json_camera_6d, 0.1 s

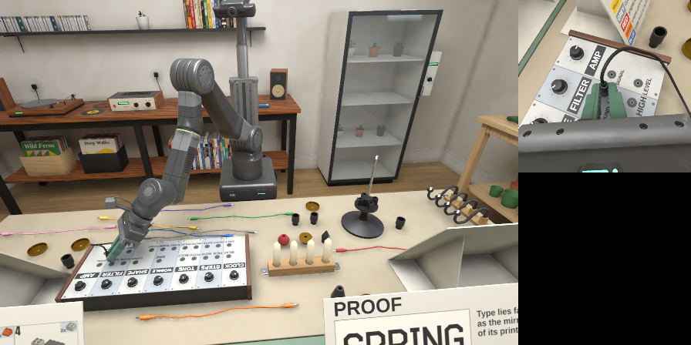R -423 235 770, -60 80 6, -48 -42 77, 10. Base. Camera 668, -2 -87 -49
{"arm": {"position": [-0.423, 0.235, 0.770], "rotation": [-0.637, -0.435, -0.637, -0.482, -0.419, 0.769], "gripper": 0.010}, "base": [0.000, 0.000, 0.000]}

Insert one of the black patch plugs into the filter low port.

{"arm": {"position": [-0.423, 0.239, 0.773], "rotation": [-0.637, -0.436, -0.636, -0.482, -0.418, 0.770], "gripper": 0.000}, "base": [0.000, 0.000, 0.000]}
